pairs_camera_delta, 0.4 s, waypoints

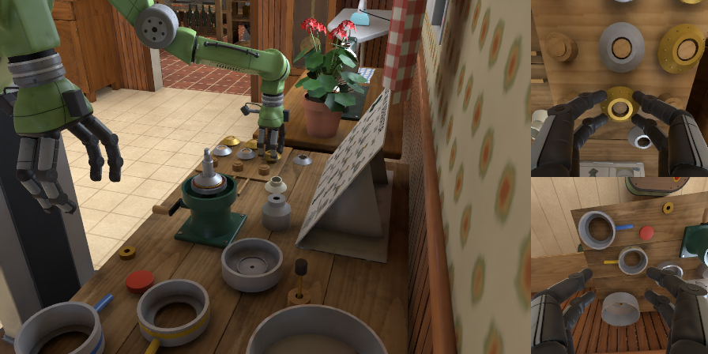R -255 14 596, 16 89 42, 37 -45 81, 72, tips 18 -44 147, 18 44 147, -18 44 147, -18 -44 147. L 17 -71 1254, -1 88 48, 29 -46 84, 33, tips 19 24 146, 18 -25 147, -18 -24 146, -18 26 147. Base. Camera 574, 1 -88 -48

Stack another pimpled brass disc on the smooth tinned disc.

R: position x=-1 y=+0 z=+0 grip=+1 thumb thumb_x=+0 thumb_y=+0 thumb_z=+0 index index_x=+0 index_y=+0 index_z=+0 middle middle_x=+0 middle_y=+0 middle_z=+0 ring ring_x=+0 ring_y=+0 ring_z=+0 | L: position x=-18 y=-27 z=-64 rotation rx=+0.4 ry=+0.0 rz=+0.1 grip=-15 thumb thumb_x=+0 thumb_y=-4 thumb_z=-1 index index_x=+0 index_y=+7 index_z=-2 middle middle_x=+0 middle_y=+6 middle_z=-1 ring ring_x=+0 ring_y=-8 ring_z=-2 | base forward=+0 left=+0 turn_left=+0.0
